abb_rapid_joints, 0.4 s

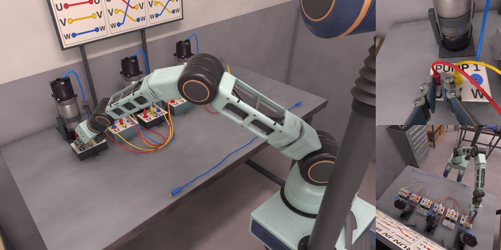R joints -43 50 -17 75 -8 13 29, 729 382 66, 68 20 -70, 26 -97 -1, 11. Torso joints 243. Base. Camera -204 596 715, 65 -51 -56, -63 -77 -4
MoveAbsJ [-42.8,50.1,-16.9,74.8,-8.2,13.2,29.4], vmax, fine, tool0;
g_MoveTo 10.6;
Set_torso [243.3];
Set_base [0.0,0.0,0.0];

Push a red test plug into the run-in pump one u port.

MoveAbsJ [-42.8,50.2,-16.9,74.7,-8.2,13.1,29.4], vmax, fine, tool0;
g_MoveTo 21.8;
Set_base [0.0,0.2,0.0];
